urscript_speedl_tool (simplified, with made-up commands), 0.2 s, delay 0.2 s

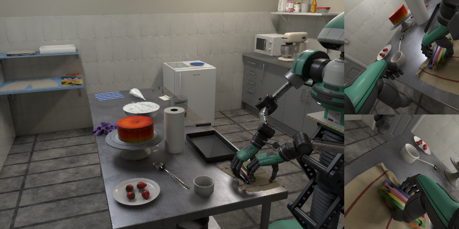R 328 736 1219, 0 100 0, -94 0 -33, 58, tips 15 10 125, 21 83 126, 4 83 125, -13 83 122, -28 86 109. L 349 649 1051, -13 99 6, 91 14 -39, 60, tips 15 -10 124, 21 -84 125, 4 -85 125, -13 -85 121, -28 -87 109. Base. Camera 1594, 0 34 94, 100 1 0

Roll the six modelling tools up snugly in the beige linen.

right: speedl(in_tool([0.000, 0.007, 0.001, 0.00, 0.00, 0.00]), a=5)
right: rq_move(30)
right: set_thumb([0.000, -0.073, -0.005])
right: set_index([0.000, 0.058, 0.000])
right: set_middle([0.000, 0.057, 0.000])
right: set_ring([0.000, 0.058, 0.000])
right: set_little([0.005, 0.030, -0.015])
left: speedl(in_tool([0.000, 0.000, 0.000, 0.00, 0.00, 0.00]), a=5)
left: rq_move(96)
left: set_thumb([0.000, 0.000, 0.000])
left: set_index([0.000, 0.000, 0.000])
left: set_middle([0.000, 0.000, 0.000])
left: set_ring([0.000, 0.000, 0.000])
left: set_little([0.000, 0.000, 0.000])
set_base([0.000, 0.000, 0.00])
